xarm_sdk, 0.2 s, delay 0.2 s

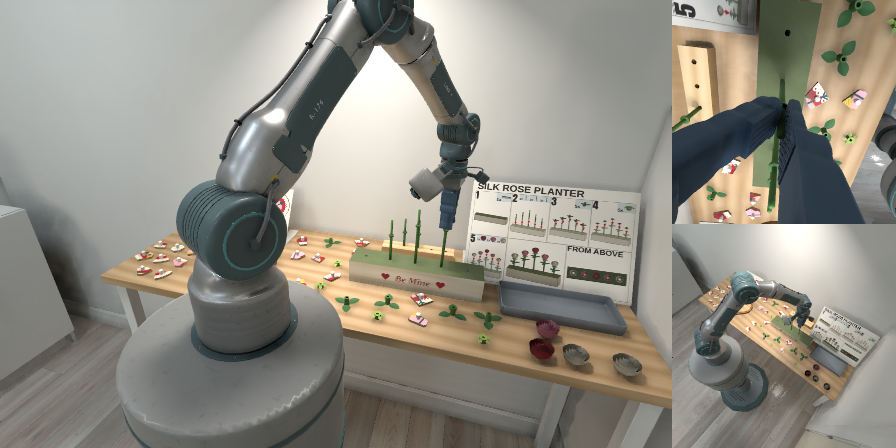R 523 -324 204, 0 0 -100, -97 23 0, 5. Base. Camera -380 -281 600, 87 25 -41, 27 -96 -2
arm.set_servo_cartesian([522.7, -324.2, 204.1, 179.9, 0.2, -103.1])
arm.set_gripper_position(44)
base.move(0.0, 0.0, 0.0)

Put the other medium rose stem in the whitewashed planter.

arm.set_servo_cartesian([522.0, -323.0, 189.6, 179.9, 0.1, -103.2])
arm.set_gripper_position(0)
base.move(0.1, -0.2, 0.0)
